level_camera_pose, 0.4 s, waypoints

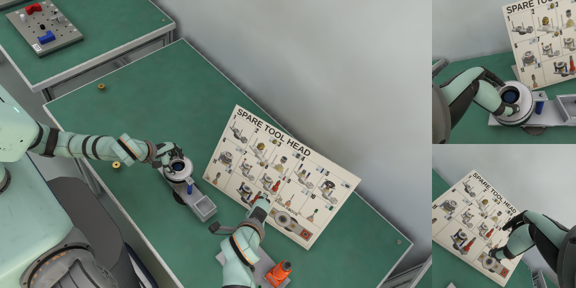R 198 866 373, 17 89 42, 54 -44 72, 33, tips 12 8 105, 13 71 105, 5 37 62. L -30 953 547, 47 86 -22, -42 0 -91, 30, tips 14 -9 104, 13 -66 105, 5 -38 53. Base. Camera 1080, 8 83 55, 100 -10 0
R549717343517589542554456572033t500500500i500500500m500500500 L493738387547586478458500409030t500500500i500500500m500500500 B500500500

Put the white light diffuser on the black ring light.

R550717343517589542554456572032t500501500i500499500 L493738387546586478458500409032t500501500i500498500m500500501
